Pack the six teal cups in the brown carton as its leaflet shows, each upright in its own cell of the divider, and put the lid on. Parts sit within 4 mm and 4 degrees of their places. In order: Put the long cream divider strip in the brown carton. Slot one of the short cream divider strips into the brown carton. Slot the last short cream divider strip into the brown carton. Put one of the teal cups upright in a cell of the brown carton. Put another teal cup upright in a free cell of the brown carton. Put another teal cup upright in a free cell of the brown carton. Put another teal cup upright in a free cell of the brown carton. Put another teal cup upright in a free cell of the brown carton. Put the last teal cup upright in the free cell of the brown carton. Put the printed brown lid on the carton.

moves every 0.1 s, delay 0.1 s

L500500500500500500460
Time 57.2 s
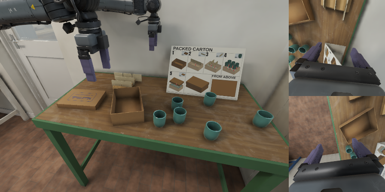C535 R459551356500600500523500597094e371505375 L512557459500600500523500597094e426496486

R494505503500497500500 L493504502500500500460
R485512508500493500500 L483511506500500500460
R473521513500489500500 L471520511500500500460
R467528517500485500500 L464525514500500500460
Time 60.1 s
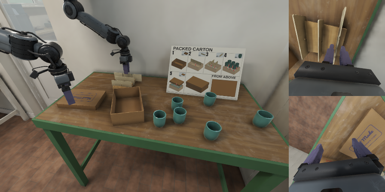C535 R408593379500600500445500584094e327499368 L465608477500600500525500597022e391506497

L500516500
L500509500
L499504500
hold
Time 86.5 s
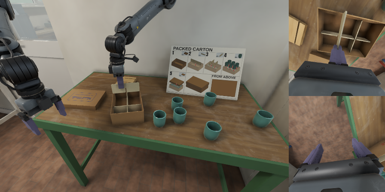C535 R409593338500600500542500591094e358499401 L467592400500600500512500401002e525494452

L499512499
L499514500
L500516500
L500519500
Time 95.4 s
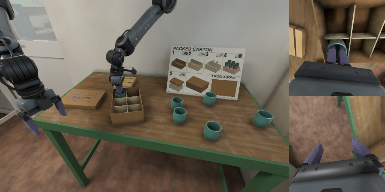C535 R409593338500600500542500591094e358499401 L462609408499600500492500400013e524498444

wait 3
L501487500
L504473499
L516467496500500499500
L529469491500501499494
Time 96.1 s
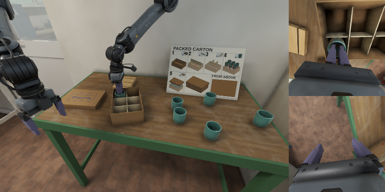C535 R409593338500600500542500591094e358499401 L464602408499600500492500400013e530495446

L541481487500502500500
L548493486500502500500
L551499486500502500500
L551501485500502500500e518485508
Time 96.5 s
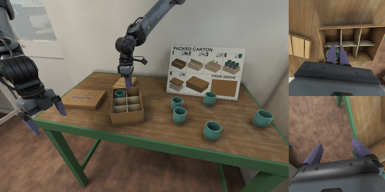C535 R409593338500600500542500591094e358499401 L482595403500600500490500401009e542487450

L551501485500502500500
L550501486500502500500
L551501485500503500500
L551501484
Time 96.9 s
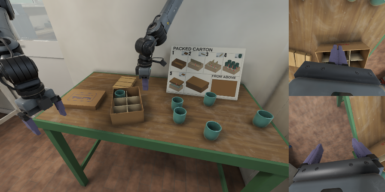C535 R409593338500600500542500591094e358499401 L505595398500600500486500401004e549481451

L550501485500502500500
L549501486500502500500
L550503485500503500500
L547505485
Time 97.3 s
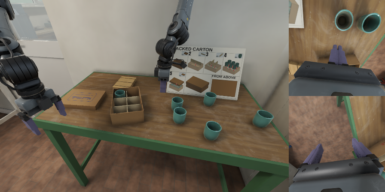C535 R409593338500600500542500591094e358499401 L527596392500600500483500402004e556477447

L535510490500502500500
L521513495
L509509497
hold
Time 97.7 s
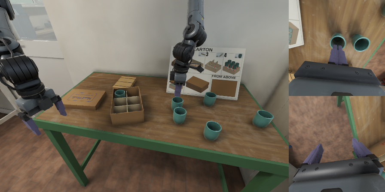C535 R409593338500600500542500591094e358499401 L541600389500600500480500402004e557478443

hold
hold
hold
L500501500
hold
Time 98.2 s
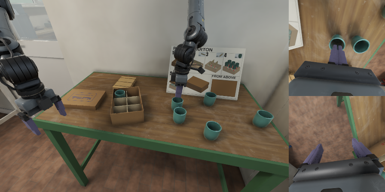C535 R409593338500600500542500591094e358499401 L541600389500600500480500402004e557478443

hold
L500505500
L500512500500501500500
L499517500
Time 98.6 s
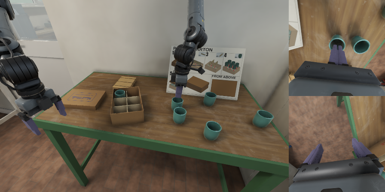C535 R409593338500600500542500591094e358499401 L541602389500600500480500402004e556479442

L499518500500500500527
L500515500
L500511500
L500506500
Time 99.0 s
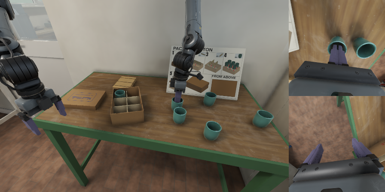C535 R409593338500600500542500591094e358499401 L541609389500600500480500402013e553483440

hold
hold
hold
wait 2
L500489500
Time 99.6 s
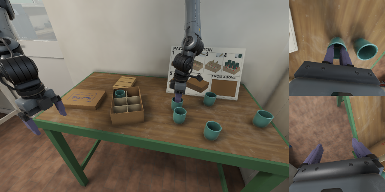C535 R409593338500600500542500591094e358499401 L541610389500600500480500402022e553483440

L499476501
L496464500
L488458502
L477460502
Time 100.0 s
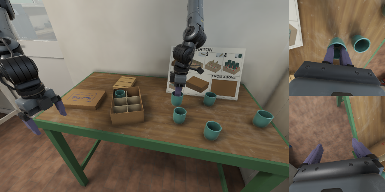C535 R409593338500600500542500591094e358499401 L538595389500600500480500402022e559475444

L467468504
L458479504e493503509
L454488505
L451495505
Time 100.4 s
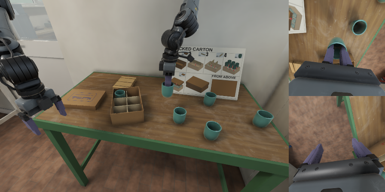C535 R409593338500600500542500591094e358499401 L521585390500600500480500402022e557475448

L451499505
L451500505
L451500505
L452500505
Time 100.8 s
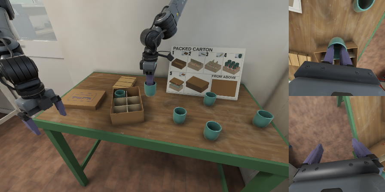C535 R409593338500600500542500591094e358499401 L500585391500600500480500402022e549483448

L454501505
L464504504
L477507502
L489505501
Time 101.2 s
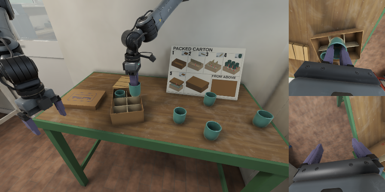C535 R409593338500600500542500591094e358499401 L484587392500600500480500402022e543489445

hold
hold
hold
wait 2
L500501500
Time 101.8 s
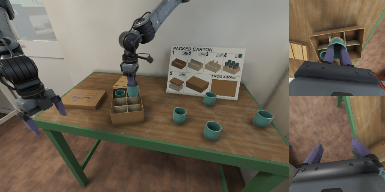C535 R409593338500600500542500591094e358499401 L483587392500600500480500402023e542489445

L500506500
L499514499
L499524499
L500531500
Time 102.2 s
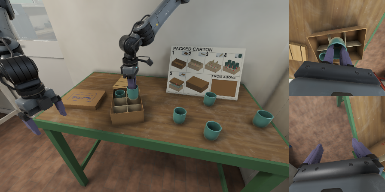C535 R409593338500600500542500591094e358499401 L483594392500600500480500402023e541491442

L500534501
L500532500
L500524499
L501514500500500500490
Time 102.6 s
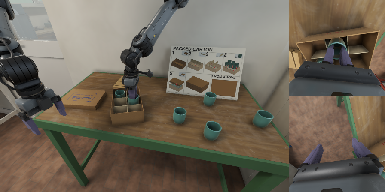C535 R409593338500600500542500591094e358499401 L483607392500600500480500402023e536495438

L501507501
L500503500
hold
hold
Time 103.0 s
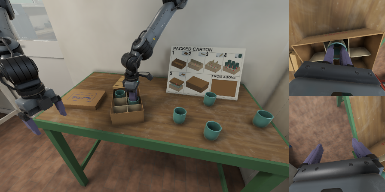C535 R409593338500600500542500591094e358499401 L483609392500600500480500402012e535495437

hold
hold
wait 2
L501486500
L504472498
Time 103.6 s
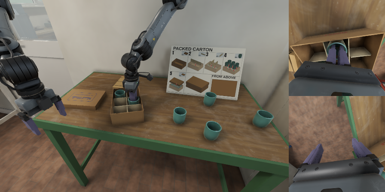C535 R409593338500600500542500591094e358499401 L483609392500600500480500402013e536495438

L518467492
L531470485500500500494
L542481479
L547494476
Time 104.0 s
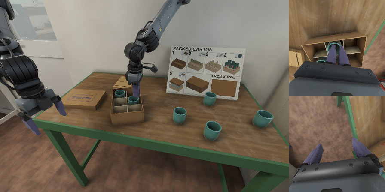C535 R409593338500600500542500591094e358499401 L492595388500600500480500402013e544489442

L550500475
L550501475
L550501475
L549502475
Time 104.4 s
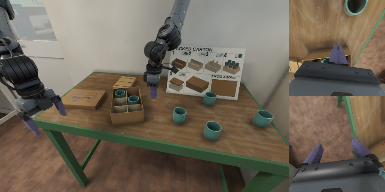C535 R409593338500600500542500591094e358499401 L514595378500600500480500402003e550486438

L549503475
L546504476e505500484
L535509482
L521514489
